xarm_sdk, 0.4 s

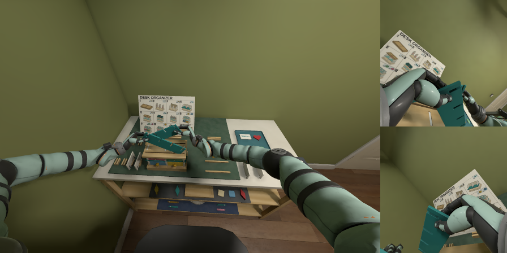R 560 99 1066, 4 100 0, 100 -4 6, 1, tips 14 32 104, 18 45 105, 4 45 105. L 490 229 1077, 3 -100 1, -100 -3 -2, 1, tips 12 -32 104, 17 -45 105, 3 -45 105. Base. Camera 82 5 1544, 73 3 -68, 4 -100 0
right.set_servo_cartesian([560.1, 99.1, 1066.4, 86.0, -86.8, -178.2])
right.set_gripper_position(7)
right.move_thumb(13.6, 31.8, 104.3)
right.move_index(17.6, 45.1, 105.1)
right.move_middle(3.5, 45.1, 104.8)
left.set_servo_cartesian([490.2, 228.9, 1077.3, -68.0, -89.0, 159.8])
left.set_gripper_position(5)
left.move_thumb(12.1, -32.2, 104.1)
left.move_index(17.4, -45.2, 104.6)
left.move_middle(2.9, -45.5, 104.6)
base.move(0.0, 0.0, 0.0)

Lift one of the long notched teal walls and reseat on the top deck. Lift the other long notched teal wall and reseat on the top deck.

right.set_servo_cartesian([560.0, 99.1, 1066.4, 87.1, -86.8, -179.2])
right.set_gripper_position(0)
right.move_thumb(15.9, 45.0, 99.2)
right.move_index(17.4, 36.3, 101.3)
right.move_middle(3.8, 40.6, 102.3)
left.set_servo_cartesian([489.9, 230.8, 1077.9, -36.8, -89.5, 128.6])
left.set_gripper_position(0)
left.move_thumb(13.7, -46.9, 98.3)
left.move_index(16.7, -35.9, 101.0)
left.move_middle(3.4, -40.2, 102.0)
base.move(-0.2, 0.2, 0.0)
